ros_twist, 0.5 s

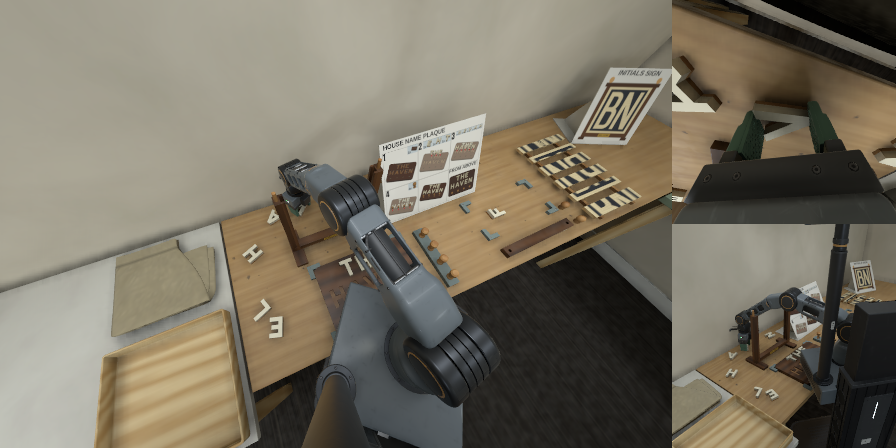R 440 459 774, -1 0 -100, 92 -38 0, 55. Base. Head 17 60. Camera 4 186 1497, 48 14 -87, 28 -96 0

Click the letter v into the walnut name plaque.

twist: {linear: {x: 0.000, y: -0.002, z: 0.042}, angular: {x: 0.00, y: 0.00, z: 0.00}}
gripper: {position: 0.045}
cmd_vel: {linear: {x: 0.000, y: 0.000}, angular: {z: 0.000}}
head: {pan: 0.00, tilt: 0.00}
